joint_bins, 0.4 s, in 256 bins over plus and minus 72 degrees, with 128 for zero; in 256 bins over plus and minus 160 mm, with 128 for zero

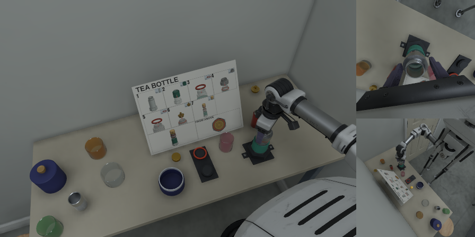R joints 94 98 -93 106 -83 85 -20, 610 -324 136, 0 0 -100, -51 86 0, 69. Torso joints 655. Base. Camera 199 126 951, 59 -18 -79, -36 -93 -6

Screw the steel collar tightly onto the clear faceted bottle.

128 126 130 128 126 130 51 159 128 128 128 128
